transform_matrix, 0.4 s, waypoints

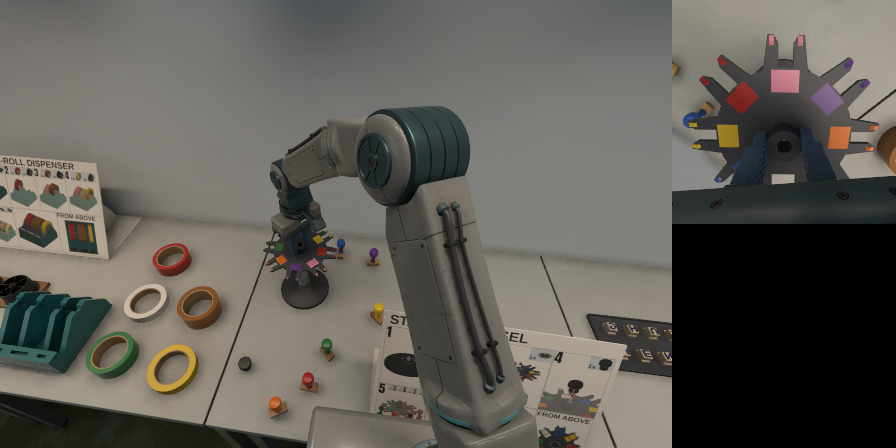R 522 313 194, 0 0 -100, -77 63 0, 31. Base. Camera 4 160 813, 70 8 -71, 12 -99 0
matrix: -0.634 -0.773 0.000 0.522 -0.773 0.634 0.004 0.313 -0.003 0.003 -1.000 0.194; gripper: 0.031
base: 0.000 0.000 0.000

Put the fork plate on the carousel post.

matrix: -0.634 -0.773 0.000 0.520 -0.773 0.634 0.004 0.313 -0.003 0.003 -1.000 0.187; gripper: 0.000
